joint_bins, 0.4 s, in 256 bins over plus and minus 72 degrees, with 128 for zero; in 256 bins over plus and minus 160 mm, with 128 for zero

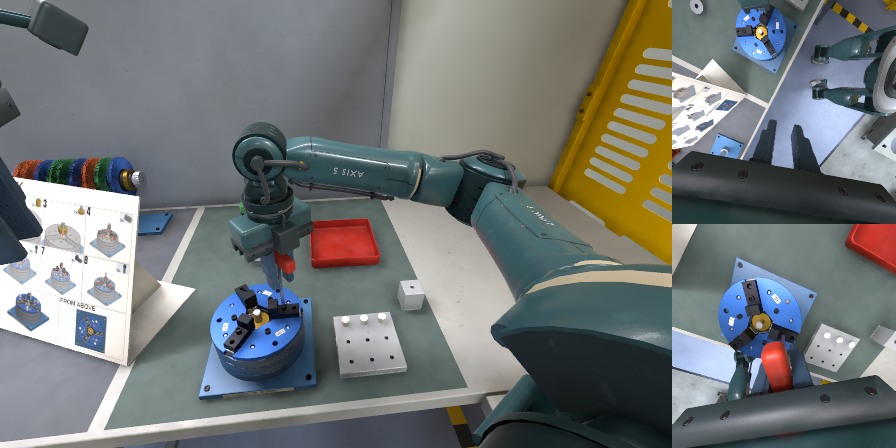R joints 80 46 -73 106 -92 103 54, 441 -199 168, -4 1 -100, 7 -100 -1, 17. L joints 132 18 -99 88 -51 96 -36, 398 31 380, 0 0 -100, -96 27 0, 22. Torso joints 423. Base. Head -37 34. Camera 100 -53 519, 66 -50 -57, -60 -80 0

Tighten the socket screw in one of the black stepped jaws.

132 128 123 130 126 127 41 0 128 128 128 128 128 128 128 51 127 128 128 128 128 128
